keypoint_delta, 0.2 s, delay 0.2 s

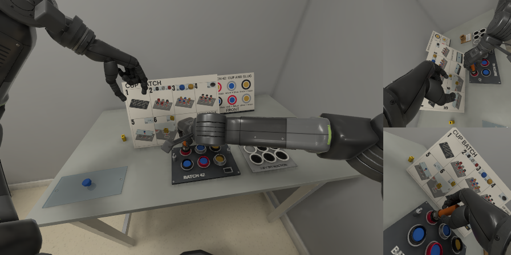R -38 362 348, -7 97 23, -44 -23 86, 13, tips 15 32 124, 24 59 125, 6 60 126, -10 43 56, -22 42 51. L -177 159 350, 1 100 0, -79 0 -62, 28, tips 15 -17 124, 15 -77 126, 6 -43 74, -10 -40 66, -21 -39 60. Base. Camera 461, -3 65 76, 100 4 0

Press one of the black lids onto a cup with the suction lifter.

R517507467471484553484482528t502522492i498489496m500488495r500500500l500500500 L500500501t500500500i500500500m500500500r500500500l500500500 B500500500
